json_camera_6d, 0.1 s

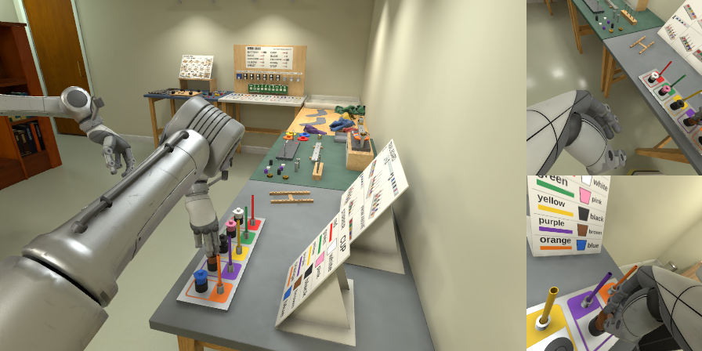R -139 195 801, 1 91 42, 32 40 -86, 4, tips 17 39 134, 27 60 136, 7 58 135, -11 47 61. L -429 -14 904, 27 92 -29, -43 -16 -89, 26, tips 15 -30 134, 25 -72 135, 7 -72 135, -11 -43 71. Base. Camera 579, 1 -92 -40
{"right": {"position": [-0.139, 0.195, 0.801], "rotation": [0.949, -0.140, 0.284, 0.316, 0.397, -0.861], "gripper": 0.004, "thumb": [0.017, 0.039, 0.134], "index": [0.027, 0.060, 0.136], "middle": [0.007, 0.058, 0.135], "ring": [-0.011, 0.047, 0.061]}, "left": {"position": [-0.429, -0.014, 0.904], "rotation": [0.865, -0.362, -0.349, -0.427, -0.162, -0.890], "gripper": 0.026, "thumb": [0.015, -0.030, 0.134], "index": [0.025, -0.072, 0.135], "middle": [0.007, -0.072, 0.135], "ring": [-0.011, -0.043, 0.071]}, "base": [0.000, 0.000, 0.000]}

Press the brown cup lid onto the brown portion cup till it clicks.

{"right": {"position": [-0.138, 0.198, 0.803], "rotation": [0.951, -0.128, 0.280, 0.308, 0.401, -0.863], "gripper": 0.000, "thumb": [0.017, 0.046, 0.132], "index": [0.024, 0.052, 0.133], "middle": [0.007, 0.057, 0.135], "ring": [-0.011, 0.046, 0.060]}, "left": {"position": [-0.429, -0.014, 0.904], "rotation": [0.865, -0.362, -0.348, -0.427, -0.163, -0.890], "gripper": 0.026, "thumb": [0.015, -0.030, 0.134], "index": [0.025, -0.072, 0.135], "middle": [0.007, -0.072, 0.135], "ring": [-0.011, -0.043, 0.071]}, "base": [0.000, 0.000, 0.000]}
